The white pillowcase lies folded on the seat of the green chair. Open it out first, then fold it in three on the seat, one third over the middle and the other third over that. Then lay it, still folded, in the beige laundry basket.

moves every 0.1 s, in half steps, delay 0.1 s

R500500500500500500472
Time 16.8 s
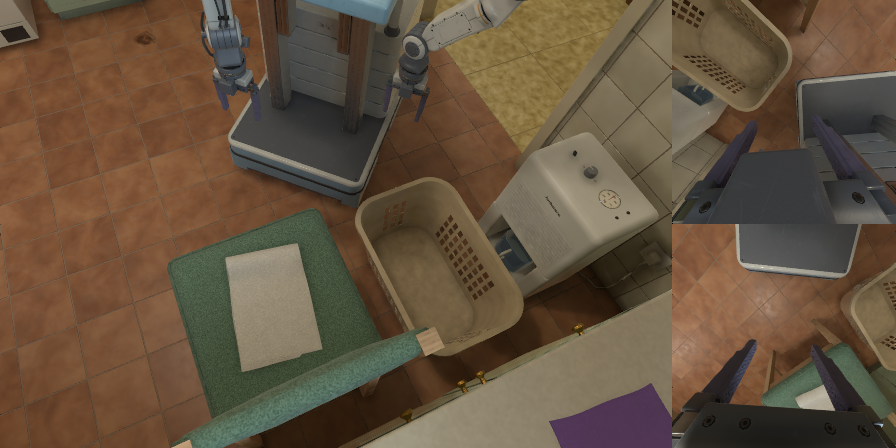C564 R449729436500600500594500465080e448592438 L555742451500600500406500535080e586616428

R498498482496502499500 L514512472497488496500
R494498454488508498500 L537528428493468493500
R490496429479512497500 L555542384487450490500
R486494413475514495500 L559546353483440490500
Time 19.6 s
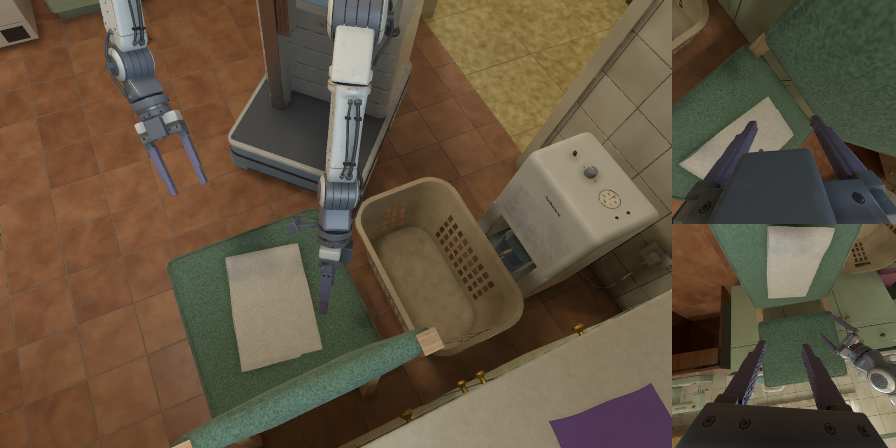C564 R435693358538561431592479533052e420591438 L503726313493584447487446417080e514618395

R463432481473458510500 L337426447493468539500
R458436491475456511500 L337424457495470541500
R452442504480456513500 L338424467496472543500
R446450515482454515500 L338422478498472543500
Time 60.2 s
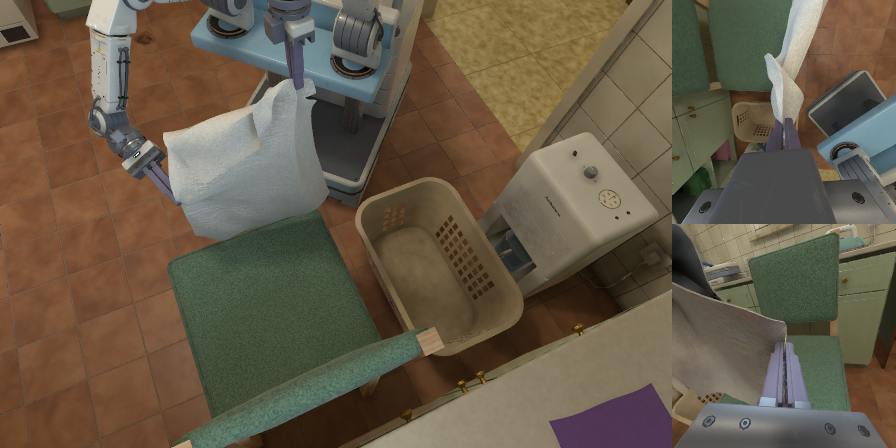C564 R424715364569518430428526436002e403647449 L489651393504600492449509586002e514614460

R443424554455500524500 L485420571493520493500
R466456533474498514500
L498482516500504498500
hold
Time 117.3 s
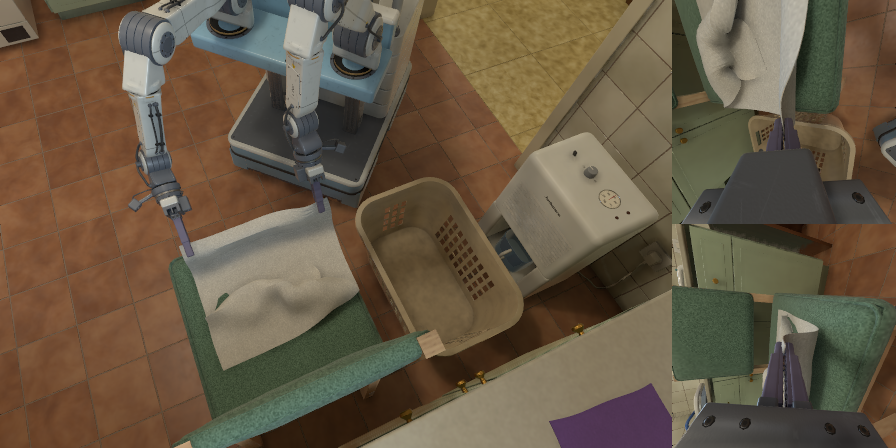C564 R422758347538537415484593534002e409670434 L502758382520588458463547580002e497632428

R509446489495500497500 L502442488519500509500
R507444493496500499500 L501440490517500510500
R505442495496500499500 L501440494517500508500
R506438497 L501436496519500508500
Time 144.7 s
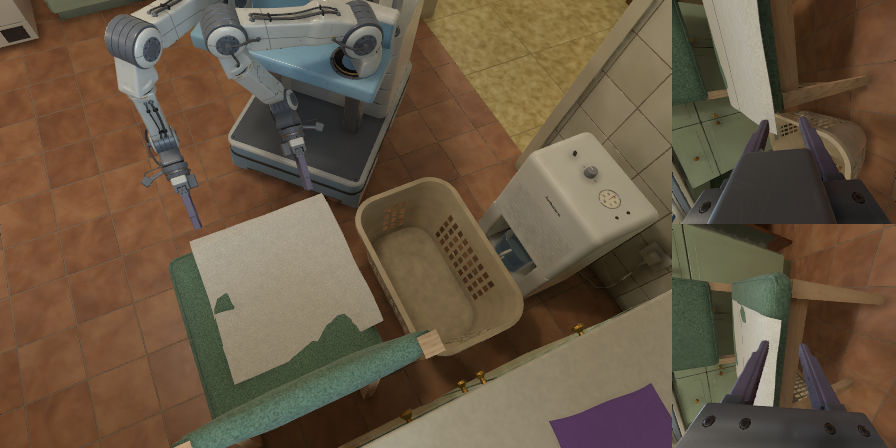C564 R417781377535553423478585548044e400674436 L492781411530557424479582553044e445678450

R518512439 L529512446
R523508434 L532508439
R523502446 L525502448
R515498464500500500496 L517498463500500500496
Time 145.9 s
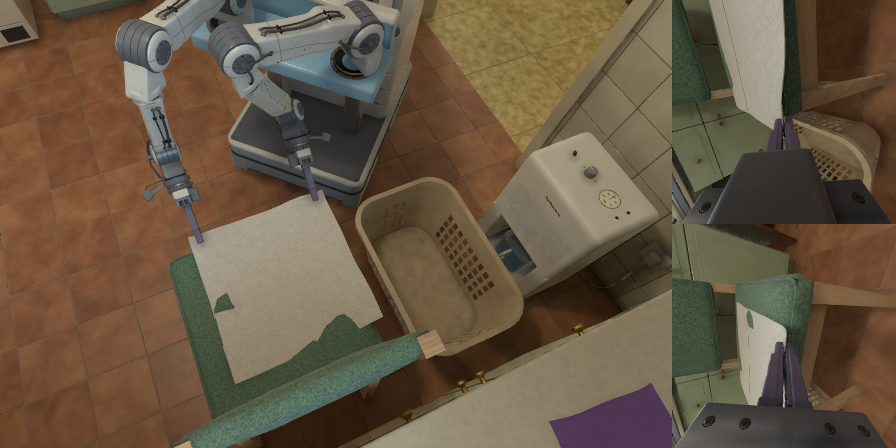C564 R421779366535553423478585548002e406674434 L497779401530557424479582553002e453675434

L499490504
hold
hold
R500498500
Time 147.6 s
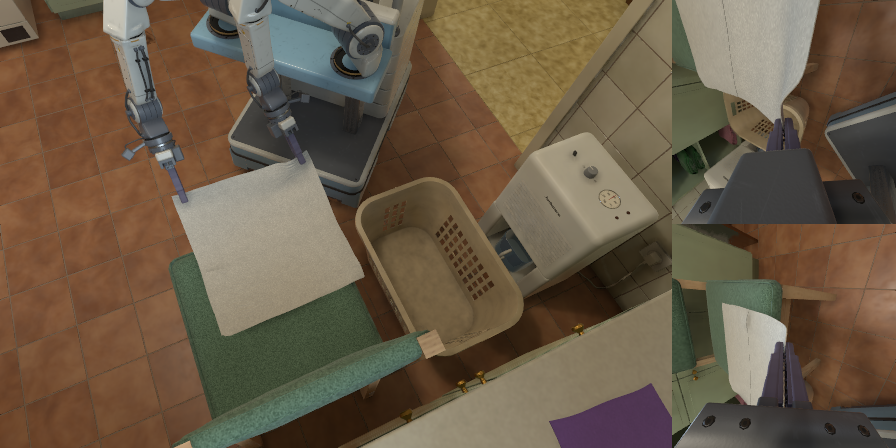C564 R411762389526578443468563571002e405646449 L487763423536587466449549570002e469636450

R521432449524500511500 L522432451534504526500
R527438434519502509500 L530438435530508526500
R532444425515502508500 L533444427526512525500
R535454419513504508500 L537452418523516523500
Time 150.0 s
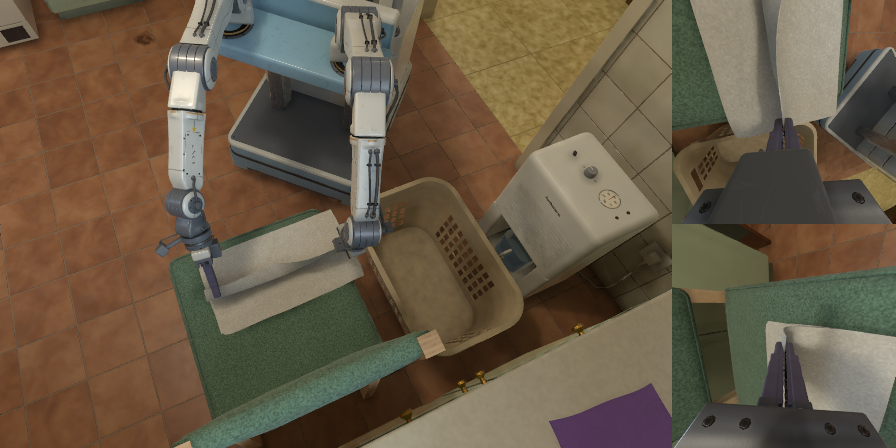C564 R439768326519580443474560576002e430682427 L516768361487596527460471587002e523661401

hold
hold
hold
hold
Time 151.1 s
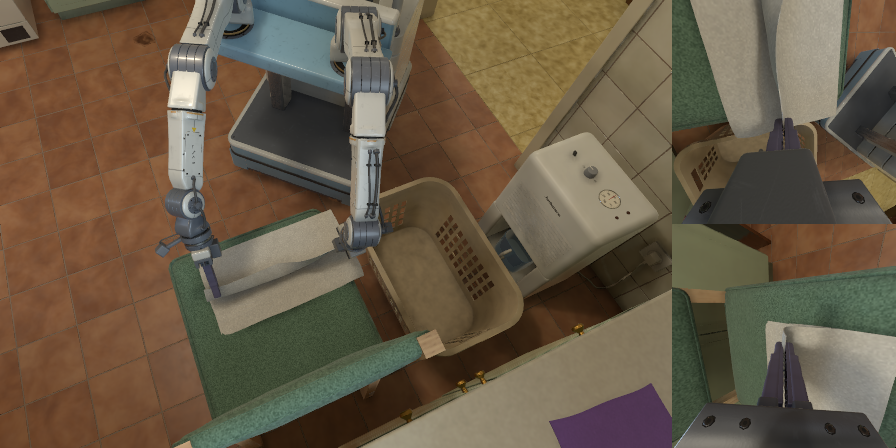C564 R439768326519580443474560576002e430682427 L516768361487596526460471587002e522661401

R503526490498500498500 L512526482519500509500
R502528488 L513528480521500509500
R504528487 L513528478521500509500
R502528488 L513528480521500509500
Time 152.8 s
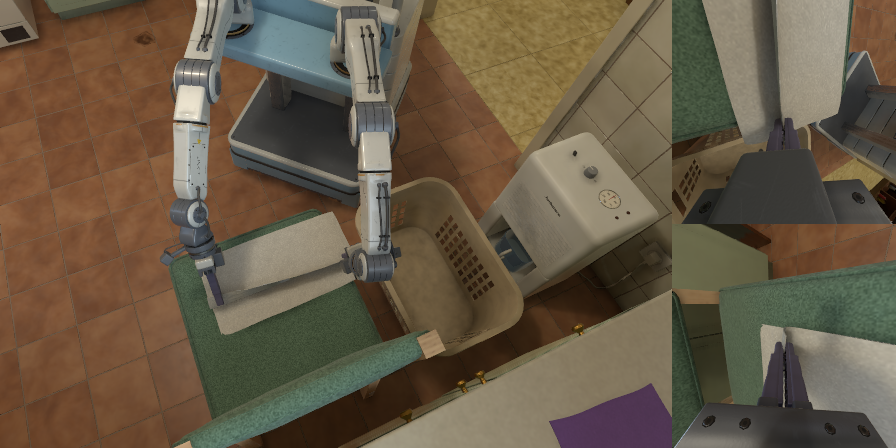C564 R440775323519579442475561575002e431691426 L519775356480588542463453580002e527685394

R506492487475500491500
R506492483471500492500
R507494479471502492500 L500500498
R507496475468502490500
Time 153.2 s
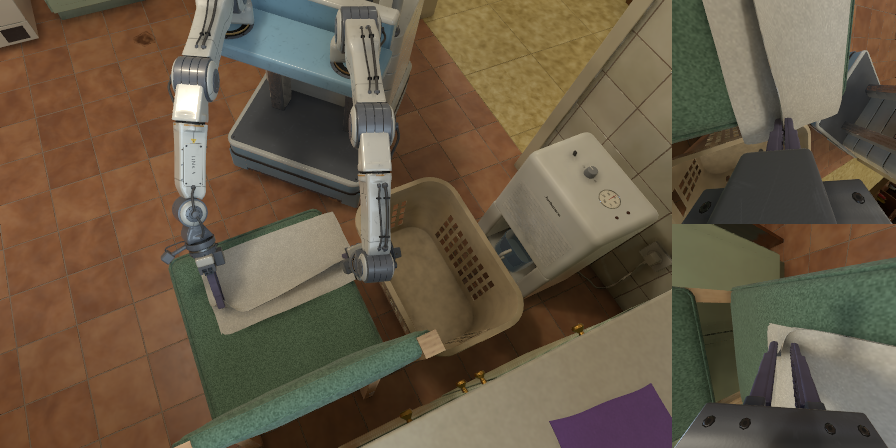C564 R441774322523571434477570567018e430689426 L519775356481588542463453580002e527685394

R508496471468502490500
R510496468468500490500 L500498498500500500518
R510494468473500492500 L502498498498500500500
R508490473479500493510 L502498498494500497500
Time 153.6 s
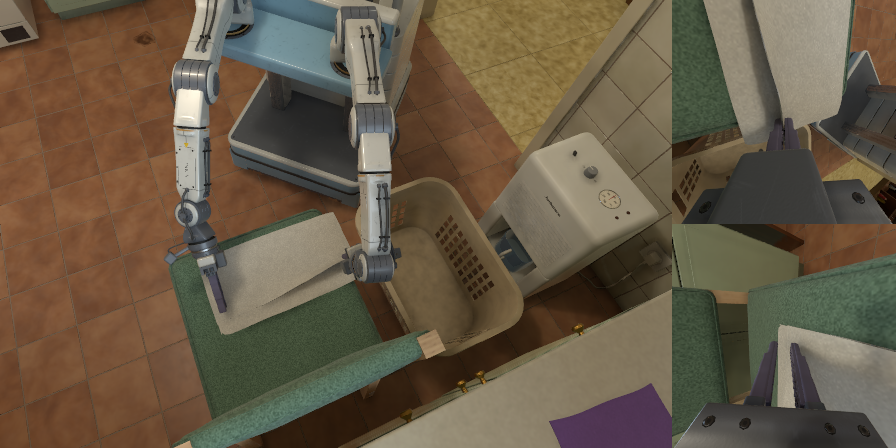C564 R443773318526559423481581556018e430693426 L519775356481589542463453580008e527686394

R500462484481498494500 L505492493487500494500
R490428499485496496522 L506486485479500491500
R472408520490494497500 L511474474468500486500
R457404540494492499500 L514462470459498481520
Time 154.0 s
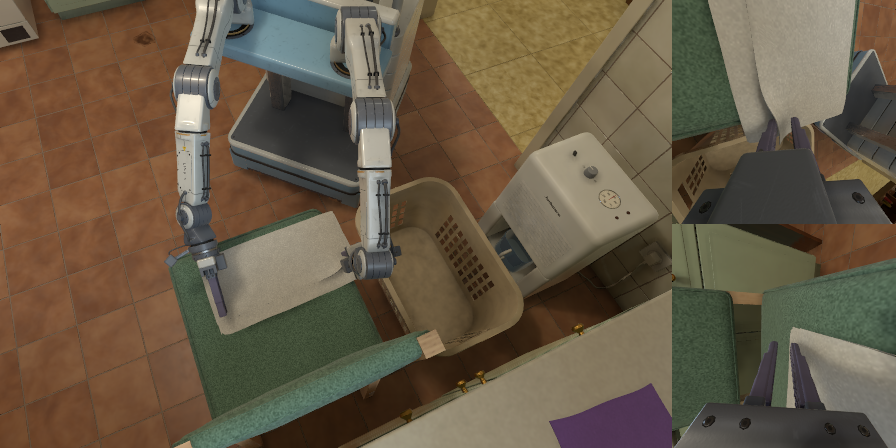C564 R443769315529549418484587546018e429694426 L519774355483591538462459583020e526680395

R442418560500492500500 L524446483456478486500
R429426574504494501500 L533432502457454496500
R422434583508494503500 L539428521465434507500
R419438588511494505500 L539432531472424516516
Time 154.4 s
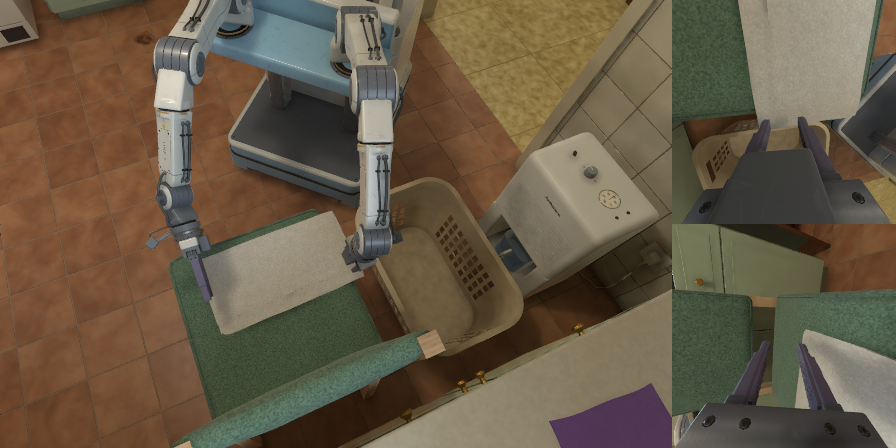C564 R435756322532547418483588544040e423676429 L522767352487598516453480586040e526662401

R415442590513494504500 L531448538481422525500
R416444592513494504500 L524462543488422532500
R416444592513494504500 L516480546495424541500
R417448590511494505500 L510496547502428548500
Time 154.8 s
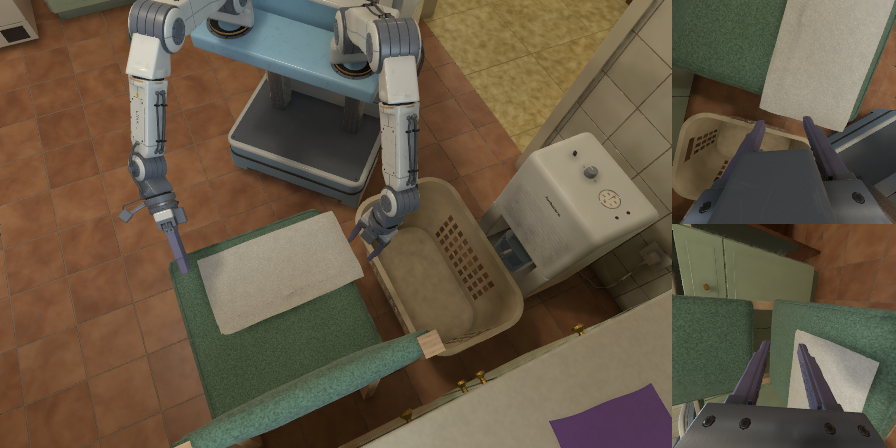C564 R423746335533553422479585548040e415661436 L527758357475597495424483563056e534645411

R438460567508494503500 L506508548507430554500
R463478541 L502518546512432557524
L502528544514434561500
L502540542516438562500
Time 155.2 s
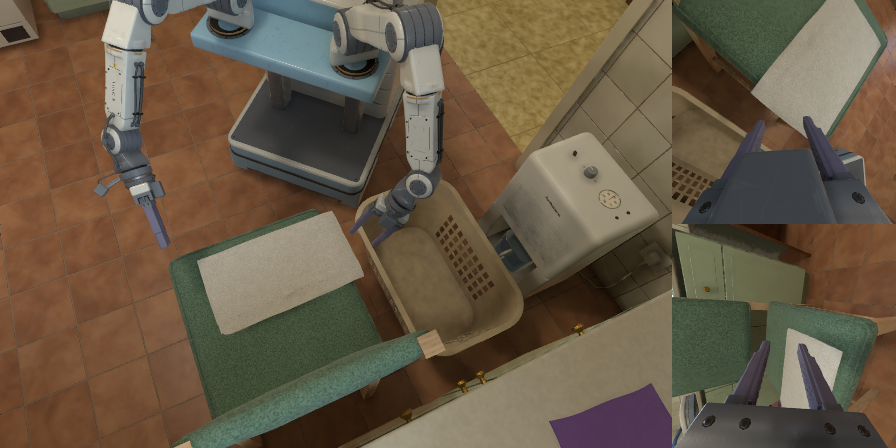C564 R412740347534557425476582552040e409651443 L529758364454587484413460530065e543643415

L501554538517444566500
L503568534518448570500
L504580532518452574500
L504582530518456574500
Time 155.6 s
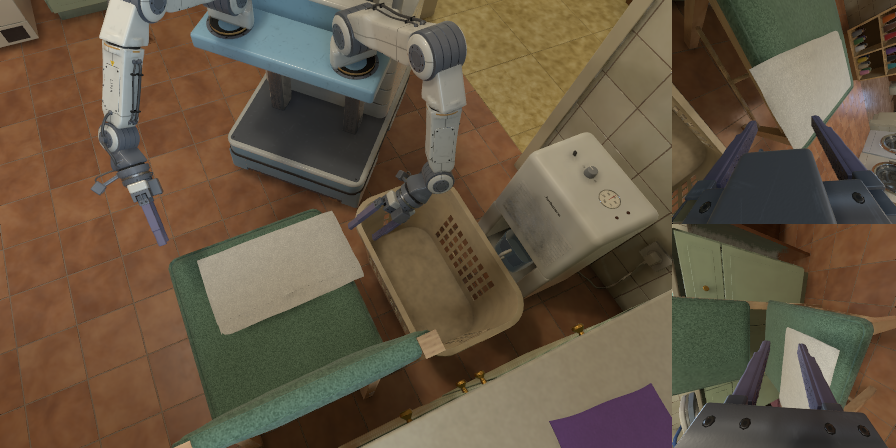C564 R412739348534557426476582552040e409651443 L529766370434570473428431499080e556654413

L503564524514468557500
L502538514
R500498500
hold
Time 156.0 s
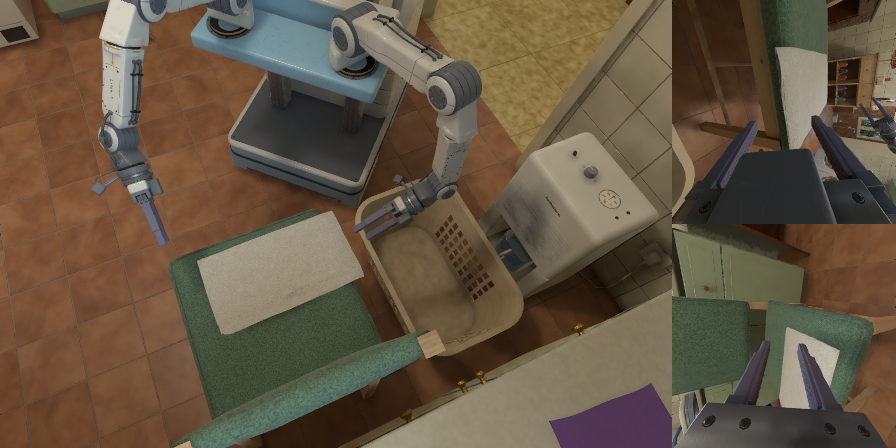C564 R412739348534557426476582552040e409651443 L529777374420548464456412481080e569675412

hold
hold
L481502491
L459504479
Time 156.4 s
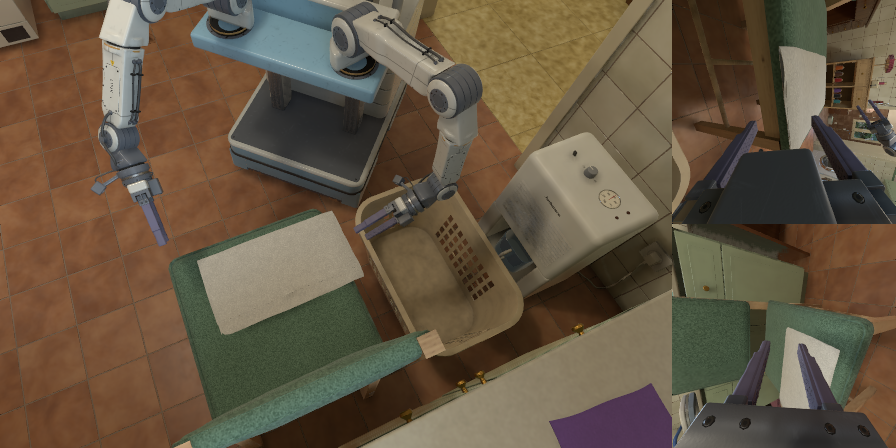C564 R412739348534557426476582552040e409651443 L529777374420547463458412481080e570676412

L439504470
L431502467
L431500467
L433500467500500500464
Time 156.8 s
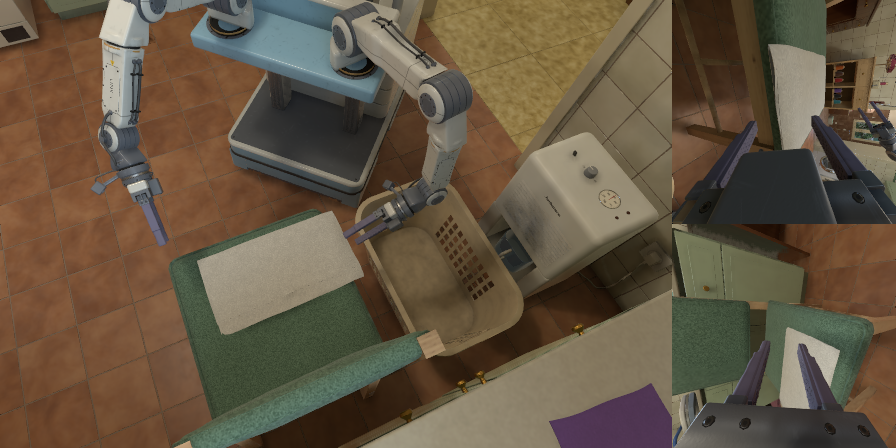C564 R412739348534557426476582552040e409651443 L521778370420547463457412481080e564676408

L448498475
L465498482500500500460
L481496491500500500472
L489494493500500500475
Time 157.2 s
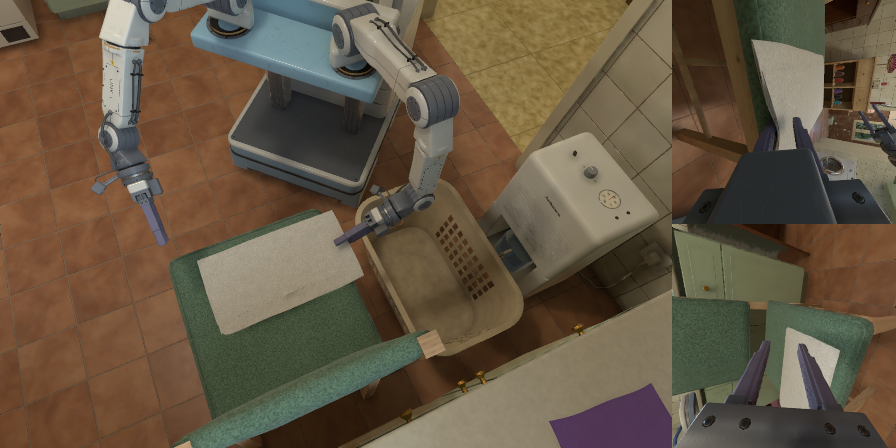C564 R412739348534557426476582552040e409651443 L513778366420547463457412481016e557676404

L487494494
R500500500 L487492494
L487490494
hold
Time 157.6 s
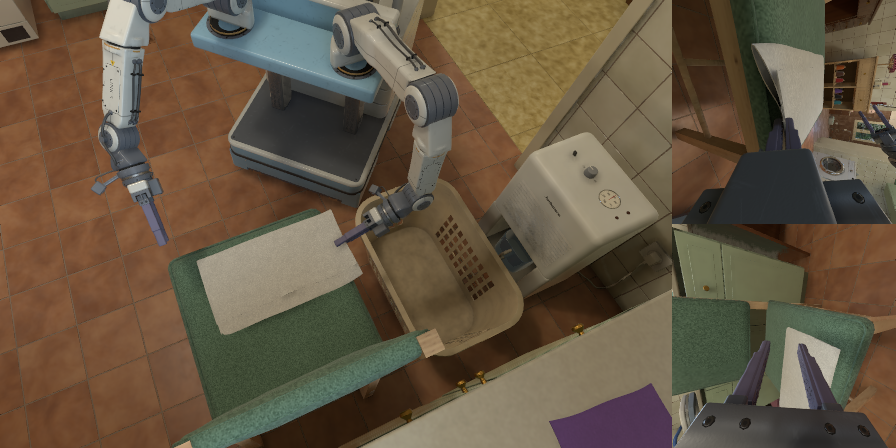C564 R412739348534557426476582552040e409651443 L512777366420547464457412480004e556675404

hold
R500500500 L500498500
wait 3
R500500500
L500500500
L506474501503496494500
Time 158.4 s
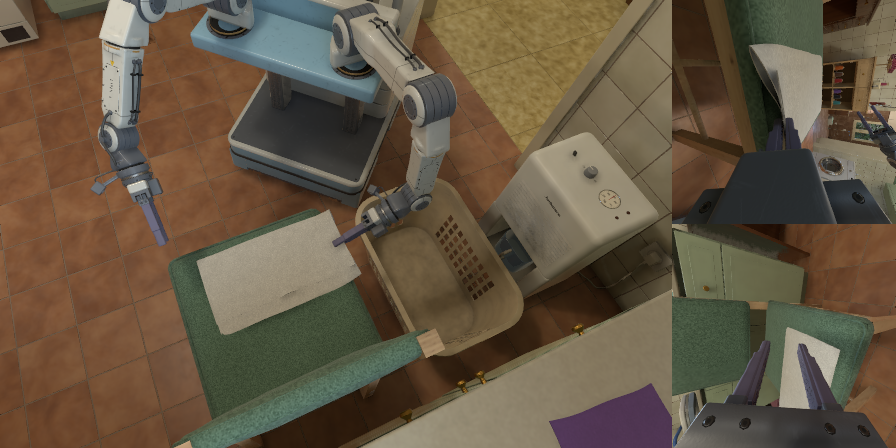C564 R412739348534557426476582552040e409651443 L511776365420547463457412481004e555675404

L519430506511490480500
L532386510518482467500
L540358513525478460500
L546350514527474458500
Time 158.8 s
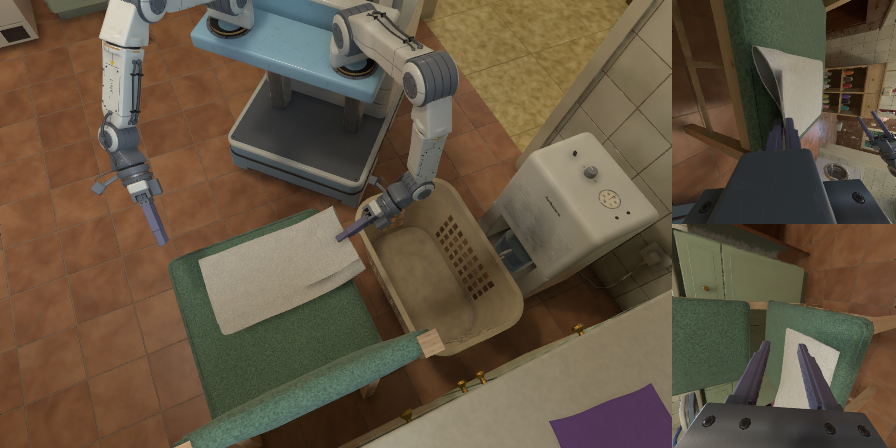C564 R412739348534557426476582552040e409651443 L514766366427557462450418473004e553663407

L552350513527472460500
L562354510527468462500
L570356507528464466500
L579360503528460468500
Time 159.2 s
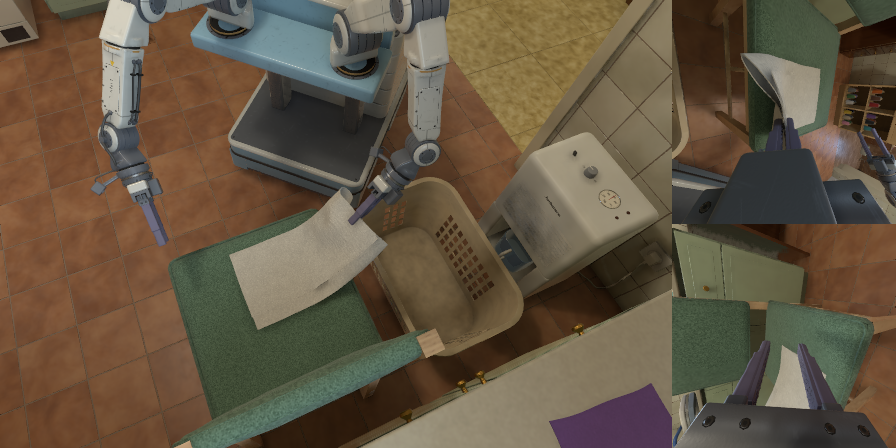C564 R411739348534557426476582552040e409651443 L522743368447576463440435454004e543634424

L589366500528456470500
L596378497527454474500
L604394494527452476500
L612418489523448479500
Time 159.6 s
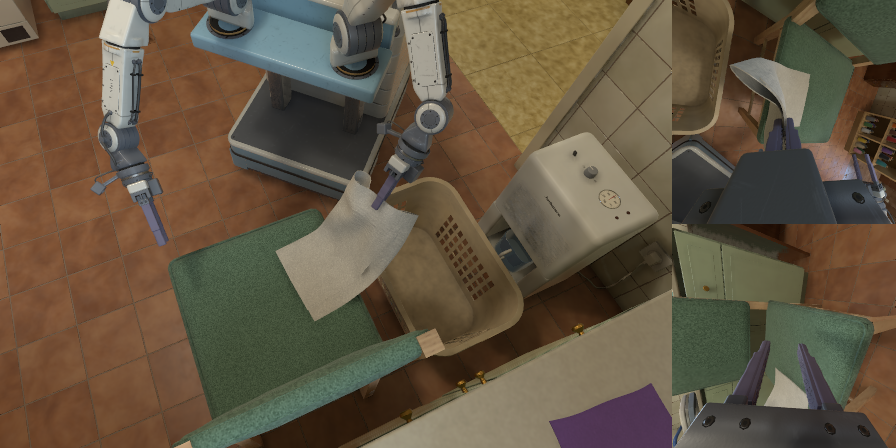C564 R411739348534557426476582552040e409651443 L535723368467588465443452433004e535621441

L617442484522446481500
L624470475518444483500
L629498468516444488500
L636522461515442490500
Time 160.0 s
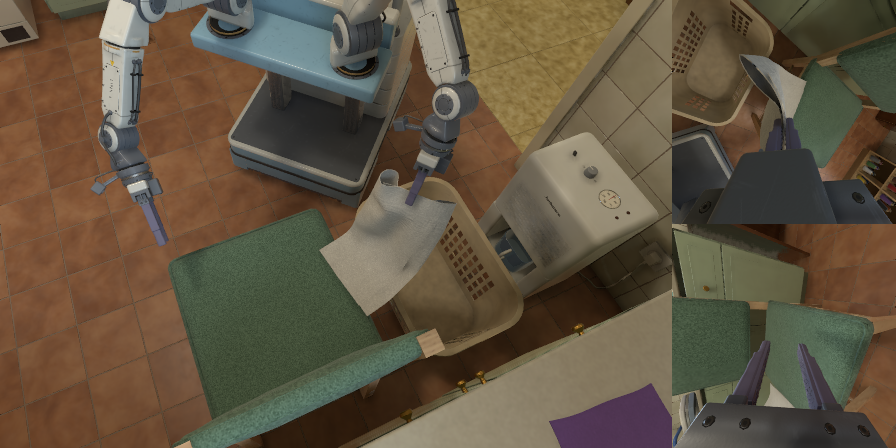C564 R411739348534557426476582552040e409651443 L553714365485594469460465415004e535619445

L639540457511442492500
L641552453509442493500
L639560453507444493500
L633570452507446493500
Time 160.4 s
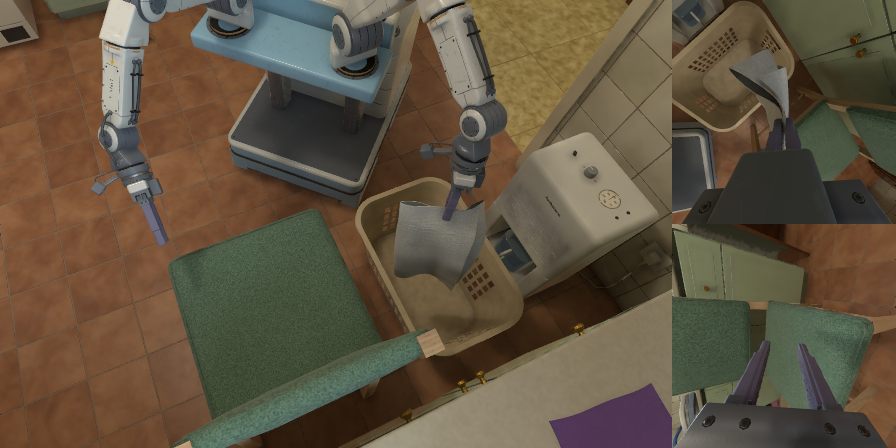C564 R411739348534557426476582552040e409651443 L574720359498596473487473405004e543626436

L623580453505450493500
L609592455503454496500
L597604459501458496500
L585616460500464498500
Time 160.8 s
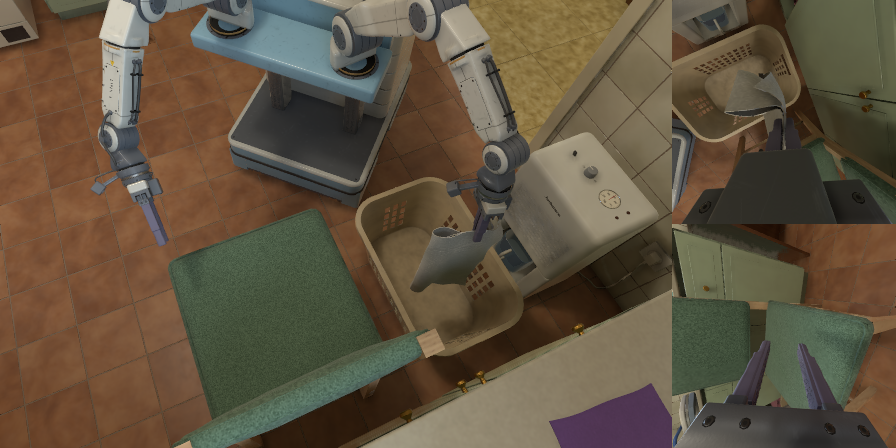C564 R411739348534557426476582552040e409651443 L593732352507597477511476404004e552638425

L574628462500468498500
L563638461498472498500
L557644462498474500500
L555646462496476501500
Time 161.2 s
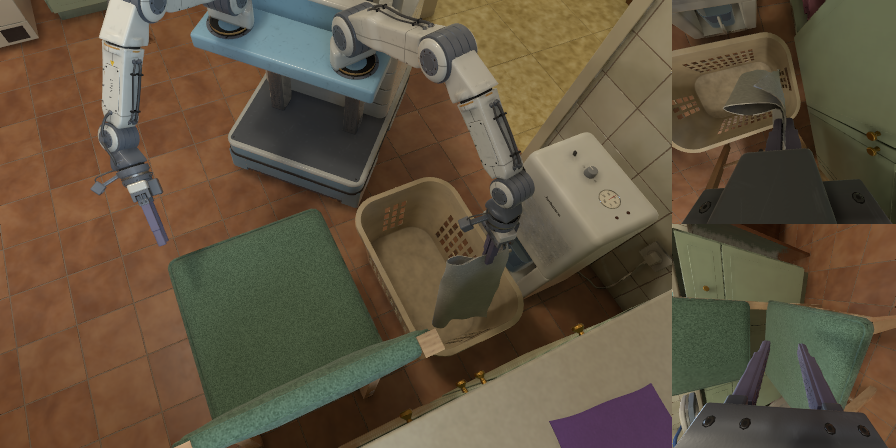C564 R411739348534557426476582552040e409651443 L605752346512597479527476407004e560655415

L556648464496476501500
L547624472496480501500
L530582482
hold
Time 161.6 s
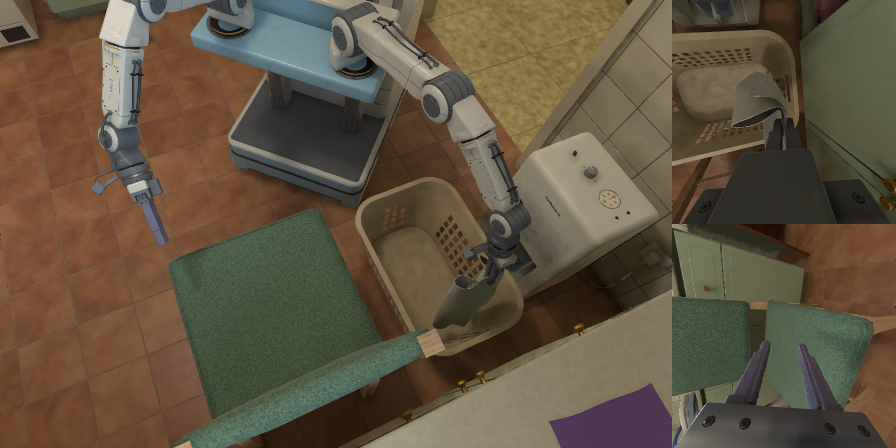C564 R412739348534557426476582552040e409651443 L613773340514597479539475411004e566678409

hold
hold
hold
hold
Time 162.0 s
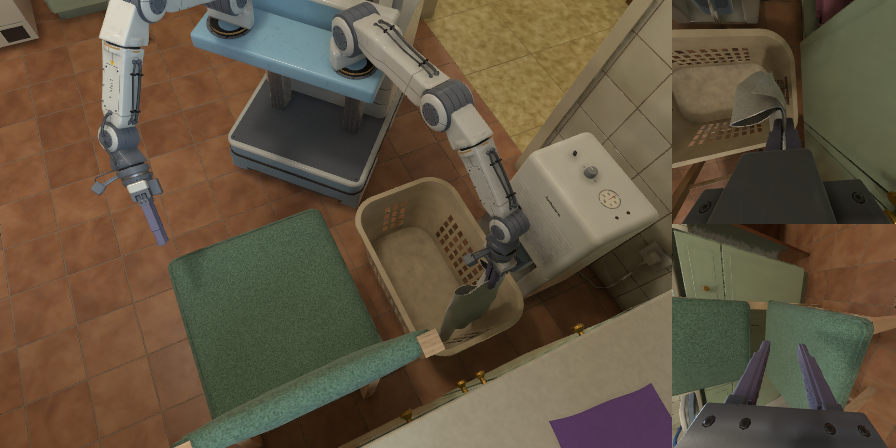C564 R411739348534557426476582552040e409651443 L614776340514597478540474412004e567683408

hold
hold
hold
hold
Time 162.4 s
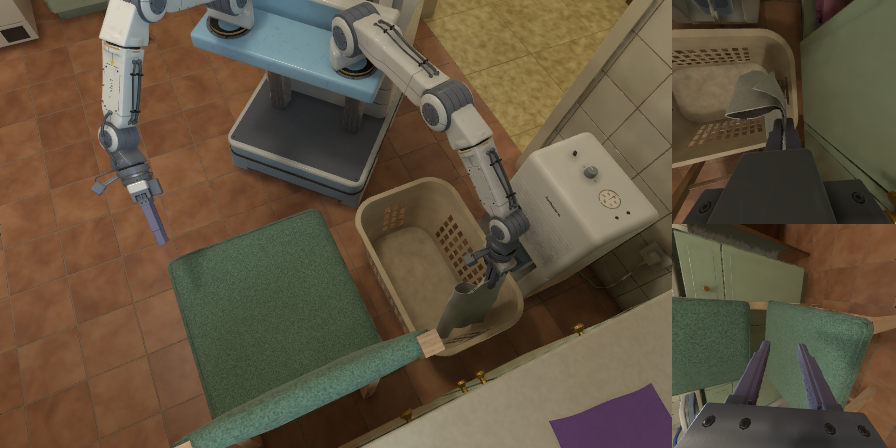C564 R411739348534557426476582552040e409651443 L614776340514597478540474412004e567683408

hold
hold
hold
hold
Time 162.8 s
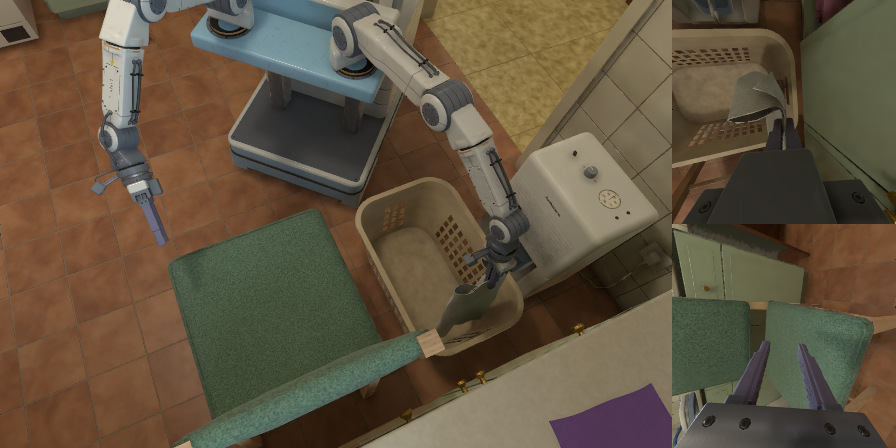C564 R411739348534557426476582552040e409651443 L614776340514597478540474412004e567683408

hold
hold
hold
hold
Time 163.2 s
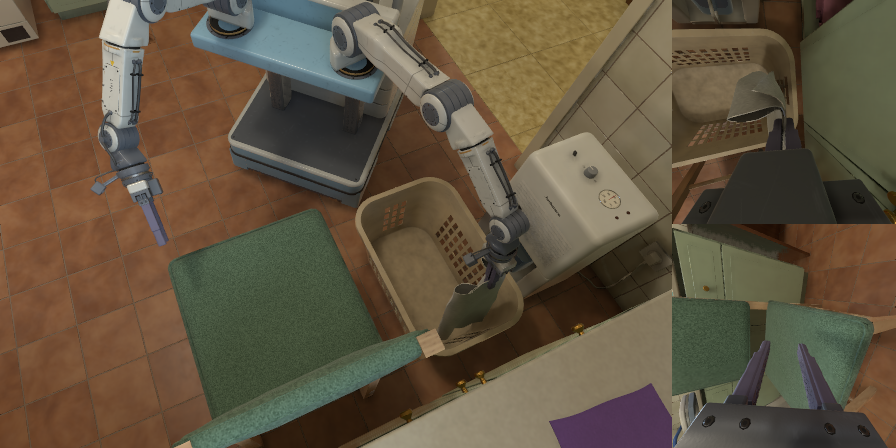C564 R411739348534557426476582552040e409651443 L614776340514597478540474412004e567683408

hold
hold
hold
hold
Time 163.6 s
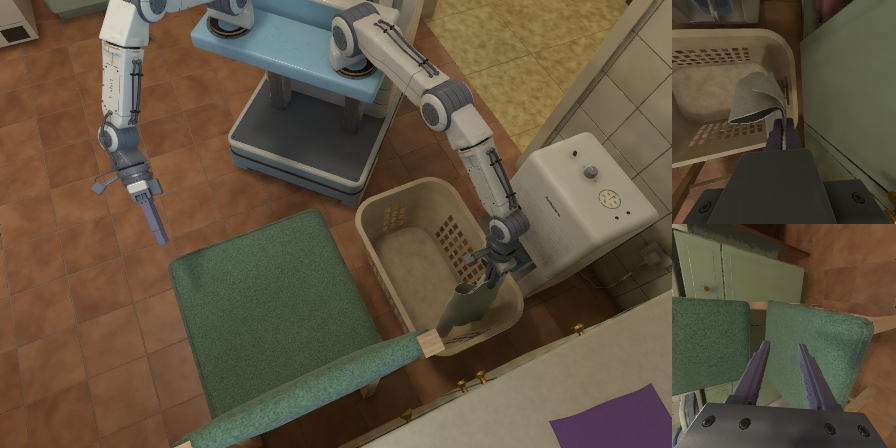C564 R411739348534557426476582552040e409651443 L614776340514597478540474412004e567683408

hold
hold
hold
hold
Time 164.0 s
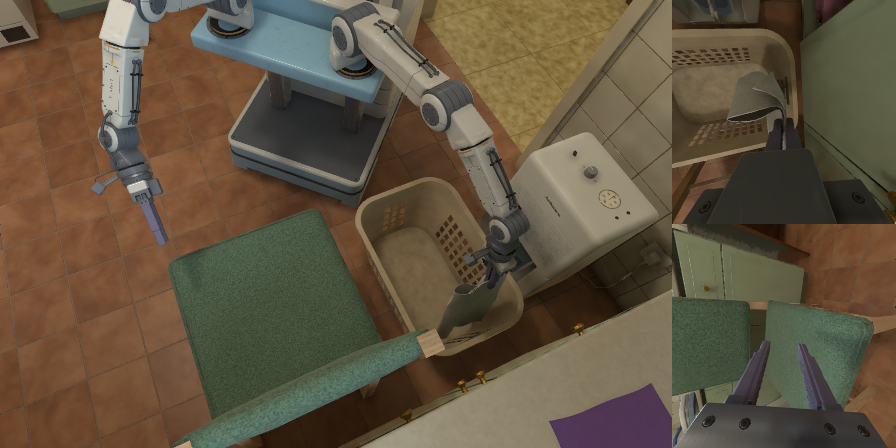C564 R411739348534557426476582552040e409651443 L614776340514597478540474412004e567683408

hold
hold
hold
hold
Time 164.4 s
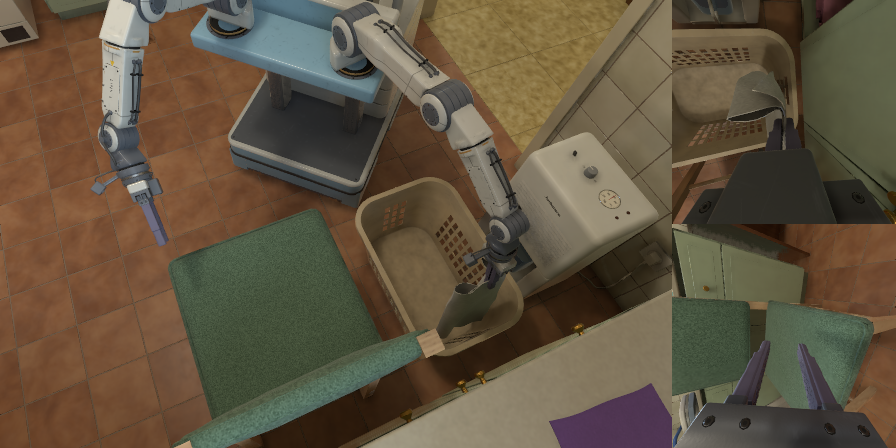C564 R411739348534557426476582552040e409651443 L614776340514597478540474412004e567683408

hold
hold
hold
R500504500 L500504500
